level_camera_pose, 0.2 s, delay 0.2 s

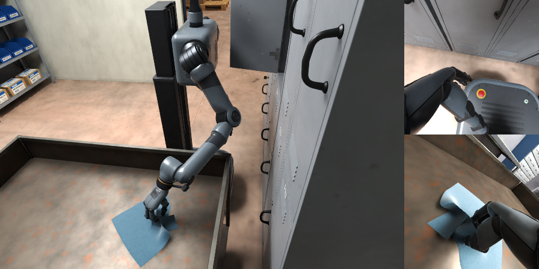R -227 888 609, 0 100 0, -76 0 -65, 18, tips 17 30 123, 25 64 125, 6 64 125, -13 40 66. L 91 1059 1384, -43 69 -58, -71 -66 -25, 96, tips 17 13 122, 29 -106 123, 6 -107 125, -18 -107 121. Camera 1501, -4 62 79, 100 6 0
R443722402500600500424500435018t500500500i500500500m500500500r500500500 L523765596457569442429434475096t500500500i500500500m500500500r500500500

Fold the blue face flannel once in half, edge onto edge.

R445723404500600501424500435042t500486500i501511500m500509500
